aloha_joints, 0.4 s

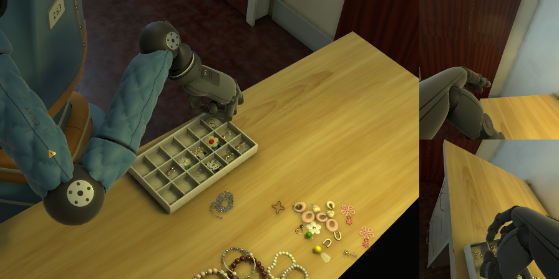R joints 53 35 -61 128 -157 95 -115, 478 -111 43, 0 1 -100, 100 9 0, 6, tips 17 30 108, 25 62 109, 6 44 75, -13 40 67. L joints 72 39 -52 142 26 -109 130, 523 138 275, 57 -53 -63, -70 -72 -2, 96, tips 17 13 122, 29 -106 124, 6 -107 125, -18 -107 121. Torso joints 255. Camera 530 -858 866, -5 63 -77, 99 13 4
[1.260, 0.684, -0.902, 2.477, 0.446, -1.895, 2.267, 1.00, 0.017, 0.013, 0.122, 0.029, -0.106, 0.124, 0.006, -0.107, 0.125, -0.018, -0.107, 0.121, 0.926, 0.604, -1.072, 2.231, -2.744, 1.666, -2.009, 0.06, 0.017, 0.030, 0.108, 0.025, 0.062, 0.109, 0.006, 0.044, 0.075, -0.013, 0.040, 0.067, 0.255]

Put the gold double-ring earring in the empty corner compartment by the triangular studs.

[1.260, 0.684, -0.902, 2.478, 0.446, -1.895, 2.267, 1.00, 0.017, 0.013, 0.122, 0.029, -0.106, 0.124, 0.006, -0.107, 0.125, -0.018, -0.107, 0.121, 0.882, 0.741, -0.906, 2.352, -2.606, 1.508, -1.953, 0.07, 0.017, 0.031, 0.108, 0.026, 0.062, 0.109, 0.006, 0.044, 0.075, -0.013, 0.040, 0.067, 0.255]
